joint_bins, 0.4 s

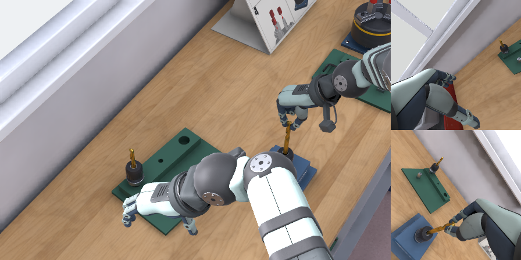R joints 157 0 -57 130 -43 0 -25, 397 -409 194, 3 0 -100, 98 -18 3, 1, tips 13 29 105, 13 46 106, 6 37 53, -9 36 47. L joints 152 -2 58 84 60 -29 -4, 509 -18 347, 0 0 -100, -100 0 0, 81, tips 13 10 103, 18 -89 104, 3 -89 105, -11 -90 102. Torso joints 729. Base. Camera 258 470 1229, 23 -59 -77, -94 -35 -1

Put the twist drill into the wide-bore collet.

127 129 129 129 128 130 127 0 128 128 128 128 128 128 128 128 128 128 128 128 128 128 128 128 128 128 128 255 128 128 128 128 128 128 128 128 128 128 128 128 128 128 128 128
